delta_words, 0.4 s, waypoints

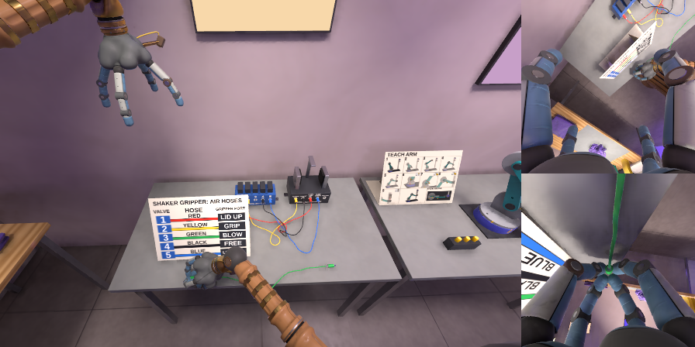R -290 940 354, -72 69 4, -43 -39 -81, 9, tips 0 -17 178, 19 3 179, 1 11 174, -11 -1 174. L -359 306 632, 0 100 0, 100 0 4, 195, tips 0 110 179, 110 0 179, 0 -110 179, -110 0 179. Base. Camera 982, 0 70 72, 100 0 0

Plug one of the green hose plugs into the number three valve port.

R right 3 up 1 away 19 tipnear 3 cw 3 tipright 2 close 9t500507497i489492495m499499500r501501500 L right 0 tipaway 0 B500500500
